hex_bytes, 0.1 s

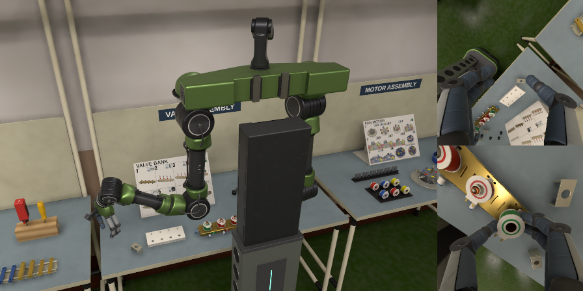R 154 1213 1497, -6 100 5, 39 -2 92, 35, tips 0 -26 145, 12 25 146, -12 26 146. L -445 978 1097, 0 100 1, -79 0 61, 54, tips 0 36 145, 12 -36 146, -12 -35 147. Base. Camera 2111, 0 48 88, 100 0 0

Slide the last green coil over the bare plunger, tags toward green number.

8037FF81A8007C6800D7580080080080080080080080080080080080080080080091B800800800800800800800800800800800800
